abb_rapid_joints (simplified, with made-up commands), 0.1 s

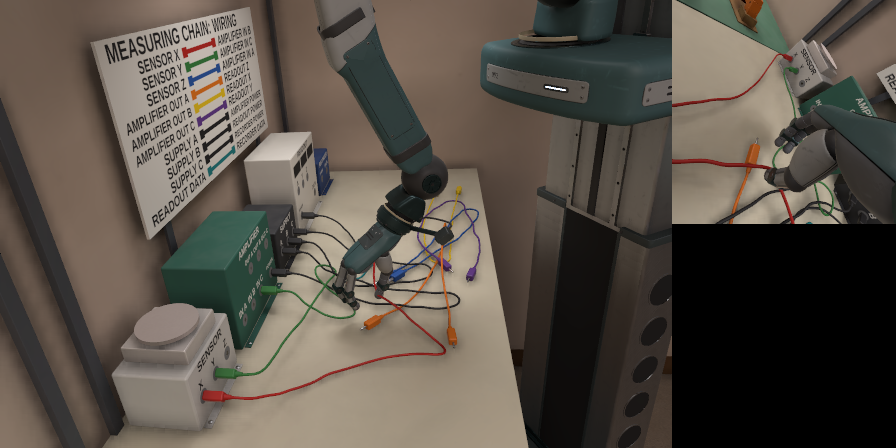R joints 11 76 130 -64 -13, 386 -54 51, 0 -14 -99, 100 0 0, 33, tips 15 23 124, 24 70 126, 6 71 125. Torso joints 848. Base. Camera 659 647 567, -28 -85 -44, -93 35 -9
MoveAbsJ [10.6,76.4,129.6,-63.6,-13.2], v10, fine, tool0;
g_MoveTo 33.1;
Set_thumb [14.9,22.5,124.1];
Set_index [23.9,70.5,125.7];
Set_middle [6.2,70.7,125.0];
Set_torso [848.1];
Set_base [0.0,0.0,0.0];

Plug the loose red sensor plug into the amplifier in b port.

MoveAbsJ [10.8,72.8,132.7,-63.0,-13.3], v150, fine, tool0;
Set_thumb [14.9,22.4,124.2];
Set_index [23.9,70.6,125.7];
Set_middle [6.6,70.1,125.0];
Set_base [0.1,0.0,0.0];
